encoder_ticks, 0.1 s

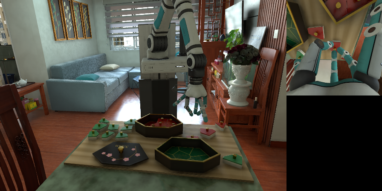R joints -20 34 118 -1 27 -98, 486 157 133, 0 -1 -100, -48 87 -1, 17, tips 0 -17 147, 113 -37 129, 10 13 147, -10 13 146, -112 -37 129. Torso joints 719. Base. Camera 1360 -49 514, -95 -5 -31, -3 100 -5
1816,2438,3393,2039,2361,934,17,0,-17,147,113,-37,129,10,13,147,-10,13,146,-112,-37,129,719,0,0,2048

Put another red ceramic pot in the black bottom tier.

1763,2462,3346,2050,2384,1046,17,0,-16,147,113,-37,129,10,13,147,-10,13,147,-112,-37,129,719,0,0,2048
